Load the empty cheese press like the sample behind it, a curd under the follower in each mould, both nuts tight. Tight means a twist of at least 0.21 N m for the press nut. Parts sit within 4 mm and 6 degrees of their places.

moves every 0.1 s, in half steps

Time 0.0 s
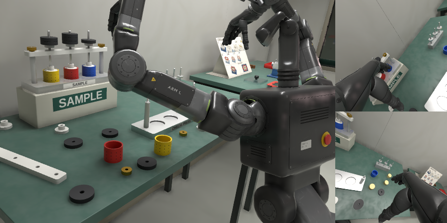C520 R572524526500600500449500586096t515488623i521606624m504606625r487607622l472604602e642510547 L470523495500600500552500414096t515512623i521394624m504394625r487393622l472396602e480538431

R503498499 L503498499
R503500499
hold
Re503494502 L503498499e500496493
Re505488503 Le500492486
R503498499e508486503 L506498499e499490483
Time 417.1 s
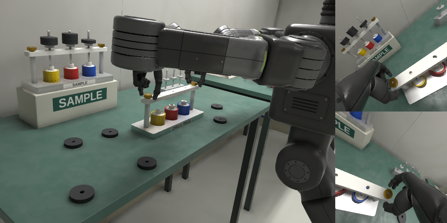C520 R538567533500600501435499576046t515516624i523577625m507577625r490540566l479539559e618517560 L492566474500600500578500438028t515483624i515423626m506457575r490460566l479461559e490513382

Lt500517501i504482501m499487533
Lt500525500i505479500m498456547
Lt500522498i506482498m500443538
Li505488497m501457516
Lm502475501
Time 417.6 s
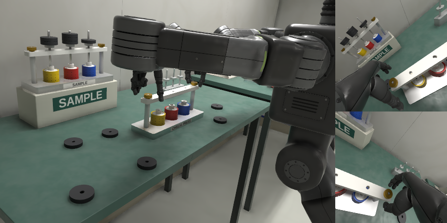C520 R538567533500600501435499576046t515516624i523577625m507577625r490540566l479539559e618517560 L492566474500600500578500438096t515511623i523396625m505402626r490460566l479461559e490513382

hold
Li501499500
Lm500498500
L503498499500496500500t500491501i500511501m500507500
L503498499500490500500t500485501i500512501m500513500
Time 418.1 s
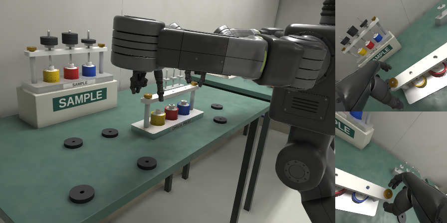C520 R538567533500600501435499576046t515516624i523577625m507577625r490540566l479539559e618517560 L492566474501600500580499440092t515507624i524401625m506398625r490460566l479461559e490513382

L504498500500482500500t500486500i500512500m500513500
L503498502502476501500t500488500i500511500m500513500
L503498502502478501500t500488500i500513500m500512500
L504498500500484500500t500486500i500513500m500512500
L504498500500490500500t500488500i500512500m500512500
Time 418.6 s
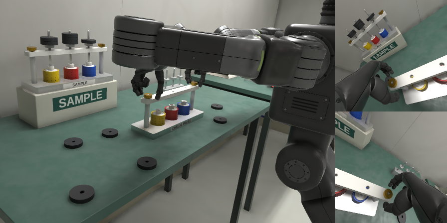C520 R538567533500600501435499576046t515516624i523577625m507577625r490540566l479539559e618517560 L492566474500600501588500453055t515487624i524418625m506417625r490460566l479461559e490514387

Lt501500500i500503500m500504500
Lt501497500i500502500m500502500r500499499
Lt500501500i500502500m500502500r500499500
Lt500496500i500505500m500504500
Lt500496500m500504500
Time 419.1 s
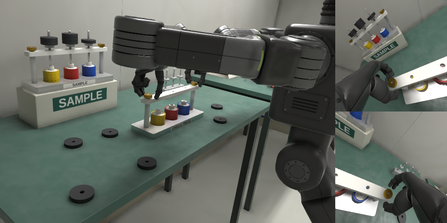C520 R538567533500600501435499576046t515516624i523577625m507577625r490540566l479539559e618517560 L492566474500600501589500455041t515482624i524427625m506425625r490459566l479461559e490514388

Li500501500m500501500
Lt500491499i500503500m500503500r500500498l500500498
Lt499497500i500504500m500504500r500501500l500500501
Lt499497500i500505500m500504500l500500501
Lt500498500i500505500m500504500r500500501l500500501
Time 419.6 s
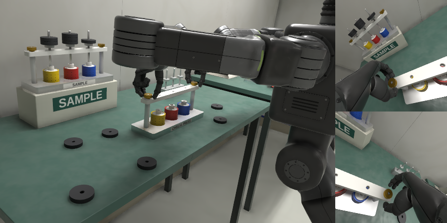C520 R538567533500600501435499576046t515516624i523577625m507577625r490540566l479539559e618517560 L493566474500600501589500455030t515475624i524432625m506430625r490460566l479461560e490514388

Lt500497500i500505500m500504500
Lt500497500i500505500m500504500
Lt500497500i500505500m500504500
Lt500496500i500499500m500499500
Lt500495499i499503499m500502499
Lt501485495i499508497m500507497r500500497l500500498
Lt502477492i498513496m499513496
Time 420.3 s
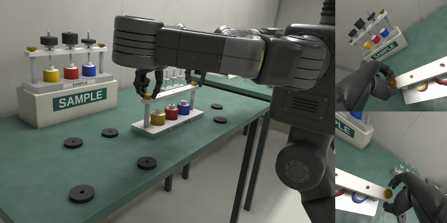C520 R538567533500600501435499576046t515516624i523577625m507577625r490540566l479539559e618517560 L493566474500600501589500455021t515471624i524436625m506434625r490460565l479461559e490514388

Lt503476491i498514495m499513495r500500497l501500497
Lt503476491r500500497
Li498513496m500512495l501499498
Lt502476491r500500497l501500498
Ll500500498
Lr500499497l500500498
hold
Lr500499498l500499498
hold
